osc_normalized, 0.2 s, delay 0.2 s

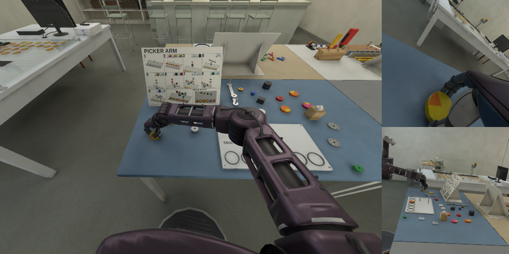R 446 255 15, 0 0 -100, 29 96 0, 48, tips 13 7 105, 20 67 105, 5 69 106, -8 34 55, -18 33 50. Base. Camera 126 14 513, 62 12 -78, 19 -98 0

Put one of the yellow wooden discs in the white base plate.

[-0.002, 0.005, 0.033, 0.000, 0.000, 0.000, 0.26, 0.000, 0.026, -0.006, -0.001, -0.016, 0.000, -0.002, -0.015, -0.001, 0.000, 0.000, 0.000, 0.006, 0.000, -0.003, 0.000, 0.000, 0.000]
